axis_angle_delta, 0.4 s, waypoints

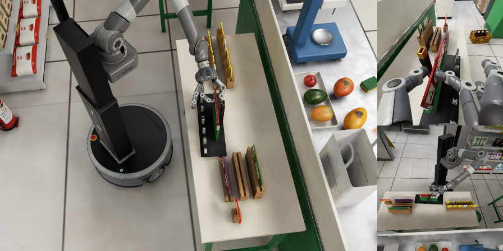R 301 -496 185, -35 -78 -52, -88 46 -11, 14, tips 0 -41 176, 30 103 172, 0 -3 167, -30 103 172. Base. Camera -464 -1206 1798, 31 37 -87, 75 -66 -1

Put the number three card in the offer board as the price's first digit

position: 1.3 1.6 3.8; rotation: -0.30 -0.94 -0.17 0.1; thumb: 0.0 0.0 0.0; index: 0.0 0.0 0.0; middle: 0.0 0.0 0.0; ring: 0.0 0.0 0.0
base: 0.0 0.0 0.0
